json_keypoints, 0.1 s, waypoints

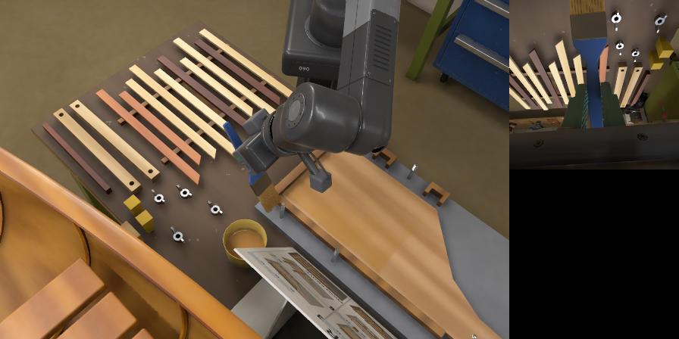R 606 -160 195, -28 -45 -85, 85 -53 1, 15. Base. Camera 1040 -97 846, -52 -6 -85, -14 99 2
{"arm": {"points": [639.3, -105.5, 296.4, 591.3, -150.6, 194.6, 620.6, -169.2, 194.9]}, "base": [0.0, 0.0, 0.000]}

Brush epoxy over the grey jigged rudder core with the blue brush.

{"arm": {"points": [552.0, -63.3, 279.5, 510.4, -105.6, 174.7, 526.7, -117.2, 174.8]}, "base": [0.4, 0.4, 0.000]}
